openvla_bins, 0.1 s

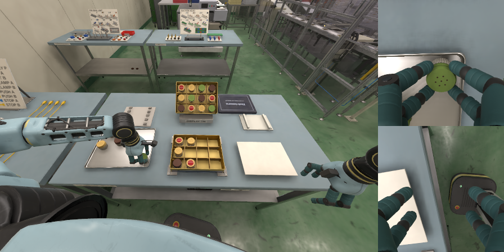R 425 205 423, 0 64 77, -17 75 -63, 70, tips 19 -43 131, 19 43 131, -19 43 131, -19 -43 131. L -216 141 583, 0 64 77, -2 77 -64, 18, tips 19 17 130, 19 -17 131, -19 -16 130, -19 17 131. Base. Head 15 50. Camera 1428, 0 -64 -77

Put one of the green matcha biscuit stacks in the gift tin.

128 128 128 128 128 128 158 128 128 128 128 128 128 128 128 128 128 128 128 133 120 119 128 128 128 8 128 128 128 128 128 128 128 128 128 128 128 128 128 128 128 128 128
